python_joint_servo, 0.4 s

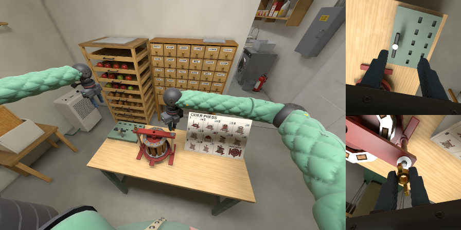R joints 77 21 -85 117 -101 95 51, 583 99 303, 0 1 -100, 69 -72 -1, 18. L joints 94 81 -97 106 90 -87 -66, 667 604 351, 0 0 -100, 100 -1 0, 45. Torso joints 838. Camera 146 21 804, 73 12 -67, 17 -99 0
right.servo_j([1.338, 0.375, -1.478, 2.040, -1.768, 1.664, 0.883])
right.gripper.move(0.018)
left.servo_j([1.641, 1.422, -1.688, 1.849, 1.565, -1.516, -1.155])
left.gripper.move(0.045)
torso.move(0.838)

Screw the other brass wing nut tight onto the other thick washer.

right.servo_j([1.321, 0.378, -1.494, 2.036, -1.793, 1.650, 0.877])
right.gripper.move(0.001)
